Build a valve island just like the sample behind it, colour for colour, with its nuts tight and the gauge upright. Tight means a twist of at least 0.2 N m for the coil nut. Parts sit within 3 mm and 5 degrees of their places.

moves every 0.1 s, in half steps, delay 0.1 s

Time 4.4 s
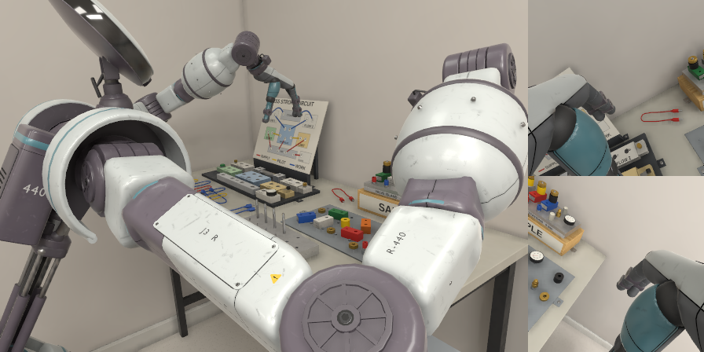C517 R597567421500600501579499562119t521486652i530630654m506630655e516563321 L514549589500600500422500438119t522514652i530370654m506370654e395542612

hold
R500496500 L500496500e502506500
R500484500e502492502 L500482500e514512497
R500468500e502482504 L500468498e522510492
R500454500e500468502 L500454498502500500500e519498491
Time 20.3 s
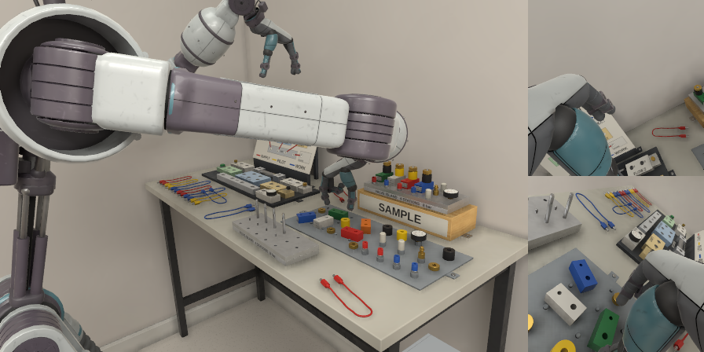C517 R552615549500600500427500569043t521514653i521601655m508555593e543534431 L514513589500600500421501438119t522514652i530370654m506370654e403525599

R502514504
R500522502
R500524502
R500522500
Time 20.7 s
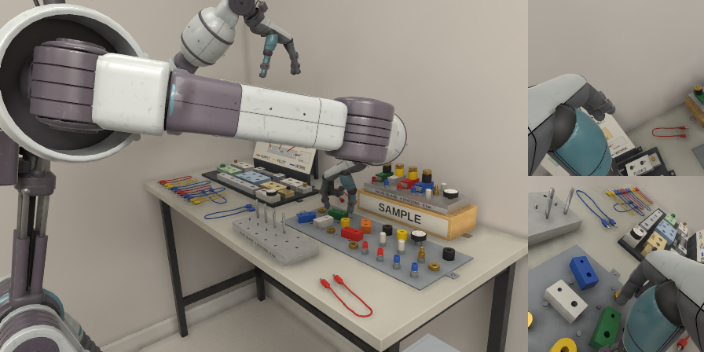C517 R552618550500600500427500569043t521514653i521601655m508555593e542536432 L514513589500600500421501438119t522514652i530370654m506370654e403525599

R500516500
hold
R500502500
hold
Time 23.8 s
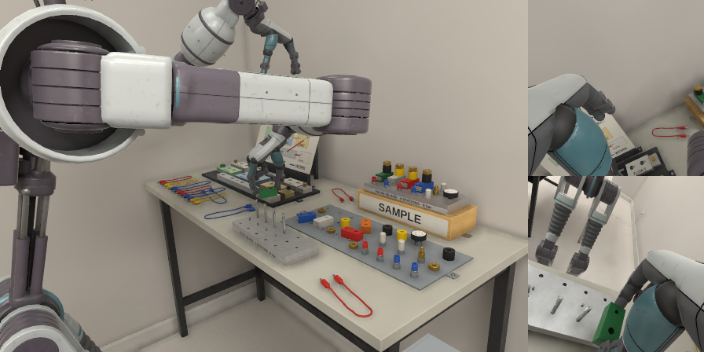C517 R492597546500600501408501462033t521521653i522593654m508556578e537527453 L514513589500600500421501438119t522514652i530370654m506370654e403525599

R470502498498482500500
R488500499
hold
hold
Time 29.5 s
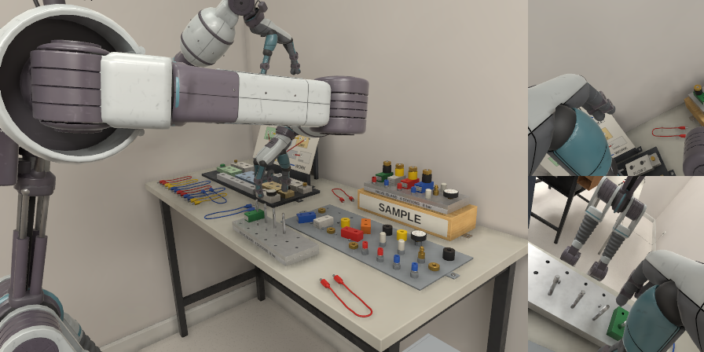C517 R507599541499600500414499448043t522515653i522601655m508554593e538527451 L514513589501600500421501438119t522514652i530370654m506370654e403525599

R625538483
R617556484
R603568485500498496500
R575560489
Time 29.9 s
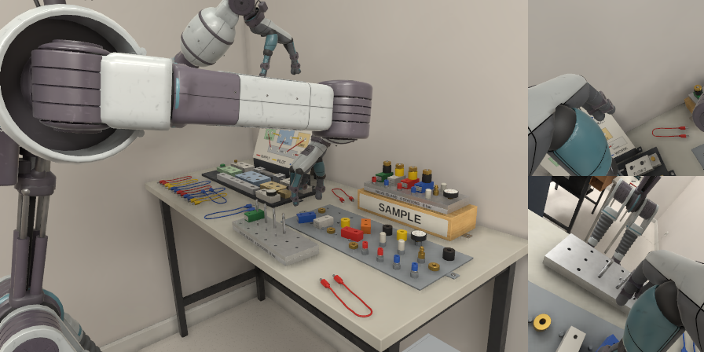C517 R531609538498600500415499448043t522515653i522601655m508554593e537530451 L514513589501600500421501438119t522514652i530370654m506370654e403525599

R548540493
R522518498500500496500
hold
hold
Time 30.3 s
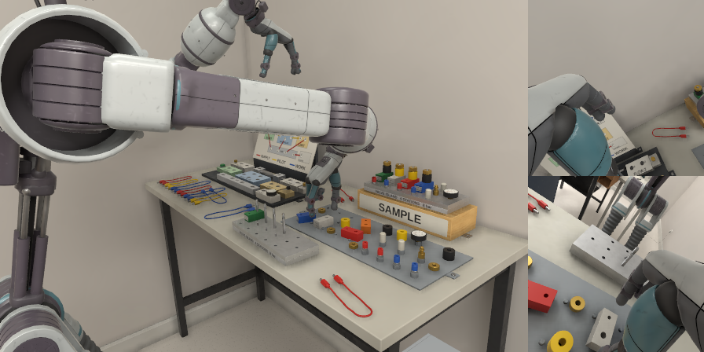C517 R538614537499600500415499448043t522515653i522601655m508554593e536532452 L514513589500600500421501438119t522514652i530370654m506370654e403525599

hold
hold
R500508500
R498516500
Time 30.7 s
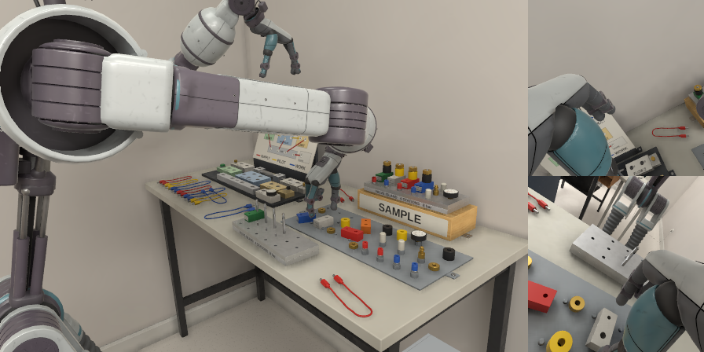C517 R538615537500600500415500448043t522515653i522601655m508554593e536532452 L514513589501600500421501438119t522514652i530370654m506370654e403525599

R498524500
R500526500
R500522500
R500514500500502500500
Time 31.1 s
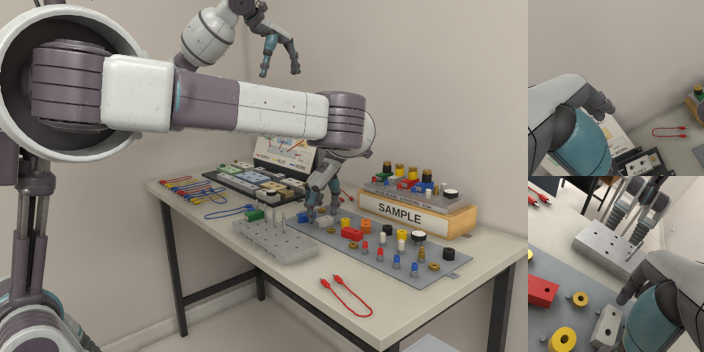C517 R538620537500600500415500448043t522515653i522601655m508554593e535535453 L514513589500600500421501438119t522514652i530370654m506370654e403525599

R500506500
hold
hold
Rt500502500i500498500
Rt500505500i500495500
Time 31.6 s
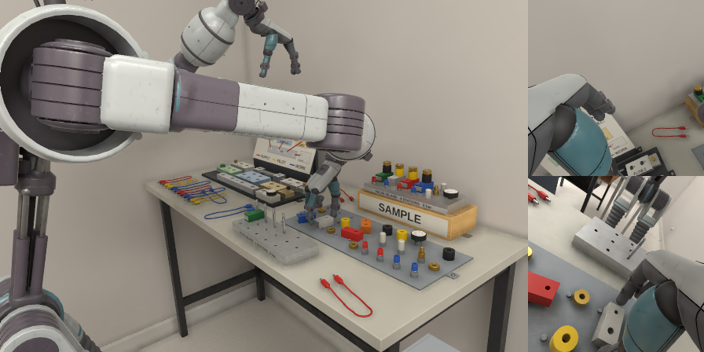C517 R538621537500600500414500448042t522515653i522601655m508554593e535536453 L514513589501600500421501438119t522514652i530370654m506370654e403525599

hold
Rt500505500i500495500
Rt499504500i500495500
Rt499499500i500495500
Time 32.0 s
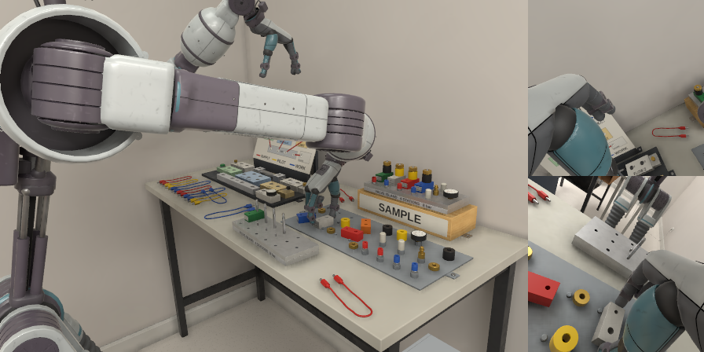C517 R538621537500600500414500448035t522519653i522596655m508554593e535536453 L514513589500600500421501438119t522514652i530370654m506370654e403525599

Rt500506499i500493499m500500499
Rt502515498i502486498m500499496
R500498500t503523496i503481496
R500484500t502521497m500500496e504484498
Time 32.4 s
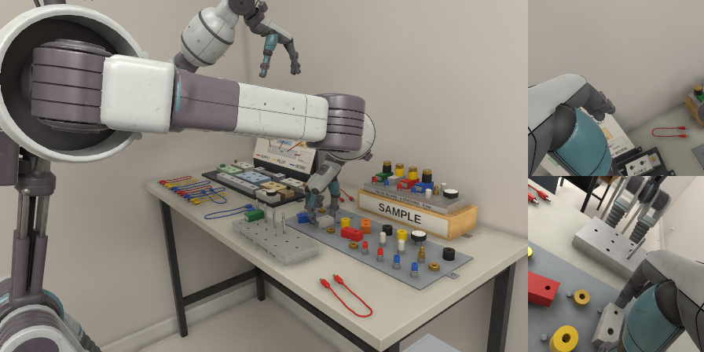C517 R538621537500600500414500448033t522520653i522593654m508554590e535536453 L514513589500600500421501438119t522514652i530370654m506370654e403525599

R496464500t501523496i502479496m500500496
R478434500m500500496
R452416495i503479496m500500496
R421410496
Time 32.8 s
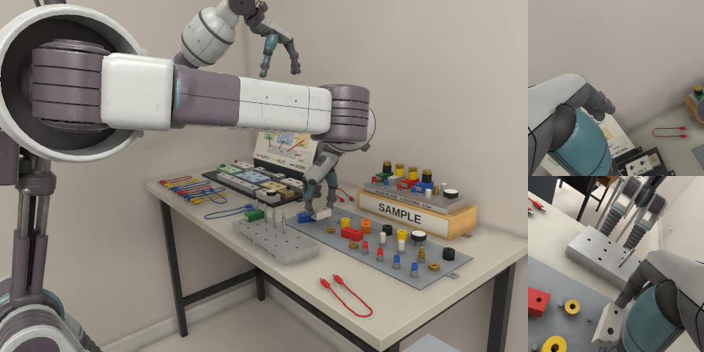C517 R533609537500600500414500448032t521521653i522593654m508554585e538529449 L514513589500600500421500438119t522514652i530370654m506370654e403525599

R395422495m500500496
R377452495
R373478493m500500497
R377494493t502522496m500501498
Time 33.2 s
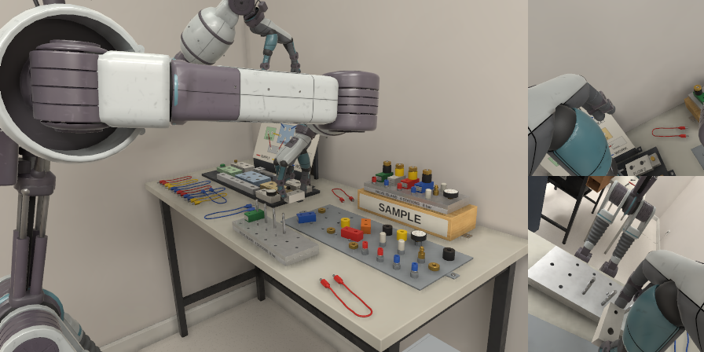C517 R509597535501600500414501448032t521521653i522593654m508554581e540525446 L514513589501600500421501438119t522514652i530370654m506370654e403525599

R391498496500498504500
R419500496m500502498e495502510
R448500498e497500508
R476500500
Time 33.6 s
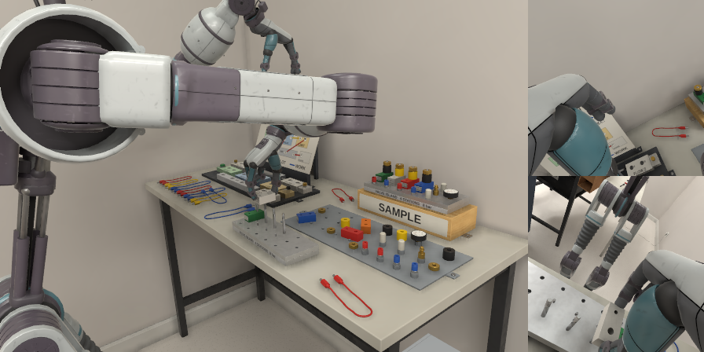C517 R492597534501600500415501447033t521521653i522593654m508556579e540526447 L514513589501600500421501438119t522514652i530370654m506370654e403525599

hold
R500502500
hold
hold
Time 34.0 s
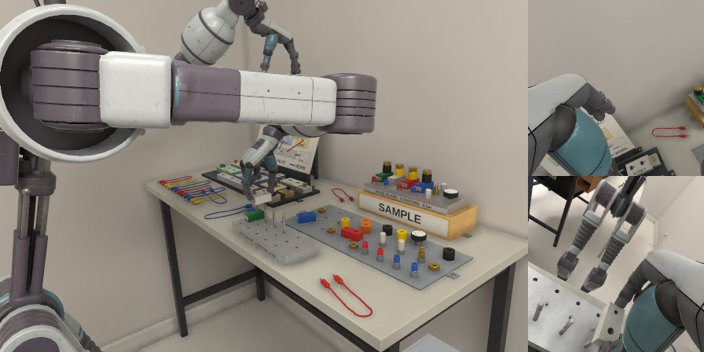C517 R490597534500600500415500448033t521521653i522593654m508556578e539526447 L514513589501600500421501438119t522514652i530370654m506370654e403525599

hold
R502504500498502500500
R502508498498504500500
R502508498
R502506500
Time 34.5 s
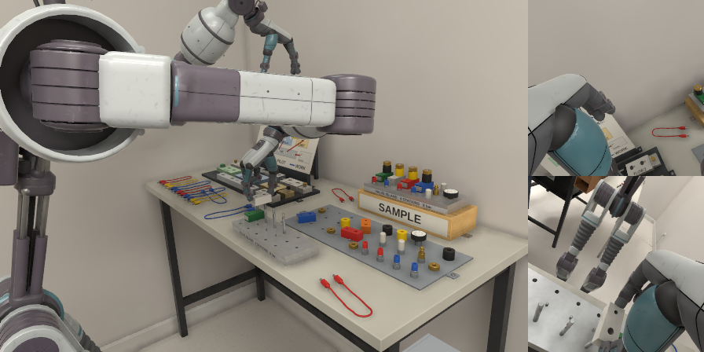C517 R490598534500600499414499449033t521521653i522593654m508556578e539527447 L514513589500600500421501438119t522514652i530370654m506370654e403525599

R500506500
R496508500
R498510500
R500510500
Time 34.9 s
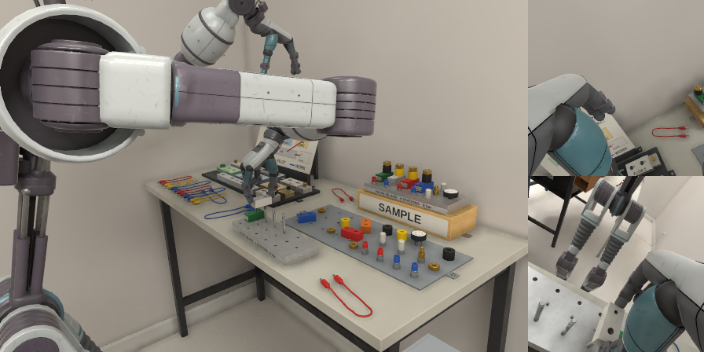C517 R490600534500600499414499449033t521521653i522593654m508556578e539527447 L514513589501600500421501438119t522514652i530370654m506370654e403525599

R500514500
R500520500
R500526500t503522496
R500528500
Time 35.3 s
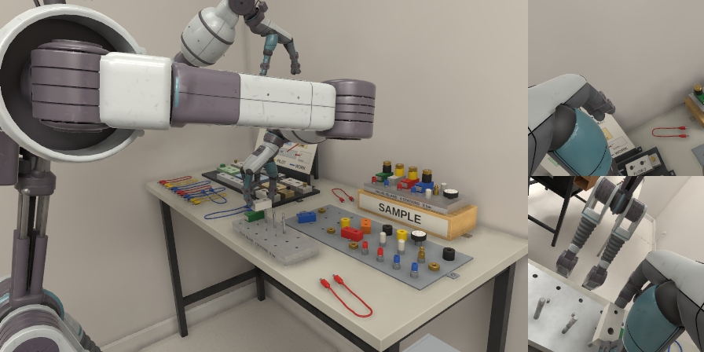C517 R490603534500600499414499449033t521521653i522593654m508556578e539529448 L514513589501600500421501438119t522514652i530370654m506370654e403525599

R500530500
R500530500
R500526500
R500522498
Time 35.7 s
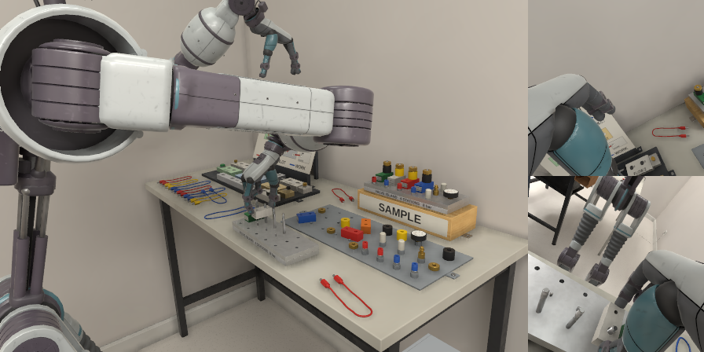C517 R490609534499600499414499449033t522521653i522593654m508556578e538532448 L514513589500600500421501438119t522514652i530370654m506370654e403525599

R500520498
R500516500
R500512500
R500510500
